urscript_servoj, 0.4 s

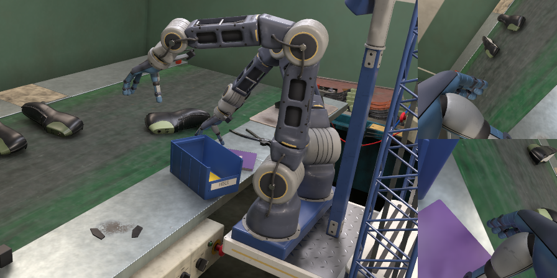R joints 41 42 18 106 29 19 -77, 680 -318 50, -16 -6 -98, 92 36 -17, 81, tips 13 -10 103, 18 89 104, 3 90 105, -11 90 102. L joints 9 -8 -6 110 12 43 -22, 603 208 390, 0 0 -100, -100 0 0, 81, tips 13 10 103, 18 -89 104, 3 -89 105, -11 -90 102. Torso joints 429. Camera -235 1283 854, 46 -80 -39, -84 -53 9
servoj([0.7183, 0.7306, 0.3102, 1.8414, 0.5071, 0.3260, -1.3488]) # right
rq_move(0) # right
set_thumb([0.013, -0.010, 0.103]) # right
set_index([0.018, 0.089, 0.104]) # right
set_middle([0.003, 0.090, 0.105]) # right
set_ring([-0.011, 0.090, 0.102]) # right
servoj([0.1599, -0.1362, -0.1063, 1.9195, 0.2163, 0.7425, -0.3822]) # left
rq_move(0) # left
set_thumb([0.013, 0.010, 0.103]) # left
set_index([0.018, -0.089, 0.104]) # left
set_middle([0.003, -0.089, 0.105]) # left
set_ring([-0.011, -0.090, 0.102]) # left
set_torso([0.429])

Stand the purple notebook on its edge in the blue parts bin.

servoj([0.7470, 0.7709, 0.3761, 1.9241, 0.5251, 0.2012, -1.3813]) # right
set_thumb([0.013, -0.011, 0.103]) # right
set_ring([-0.010, 0.090, 0.102]) # right
